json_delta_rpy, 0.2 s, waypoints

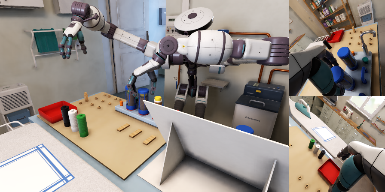R 664 -542 328, 0 0 -100, 100 0 0, 119, tips 21 -13 152, 30 130 154, 6 130 154. L 684 -135 159, 1 0 -100, -40 92 0, 64, tips 21 -16 153, 30 -100 155, 6 -100 154. Base. Camera 1444 192 479, -85 -36 -38, -38 92 -2

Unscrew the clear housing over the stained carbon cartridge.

{"right": {"position": {"x": 0.0, "y": -0.1, "z": -0.2}, "thumb": {"thumb_x": 0.0, "thumb_y": 0.1, "thumb_z": 0.0}, "index": {"index_x": 0.0, "index_y": -0.1, "index_z": 0.0}, "middle": {"middle_x": 0.0, "middle_y": -0.1, "middle_z": 0.0}}, "left": {"position": {"x": -0.2, "y": 0.0, "z": -0.3}, "rotation": {"roll": 0.0, "pitch": 0.2, "yaw": 0.2}, "grip": 0.47, "thumb": {"thumb_x": 0.0, "thumb_y": -5.0, "thumb_z": 0.0}, "index": {"index_x": 0.0, "index_y": 5.0, "index_z": -1.0}, "middle": {"middle_x": 0.0, "middle_y": 5.0, "middle_z": 0.0}}}
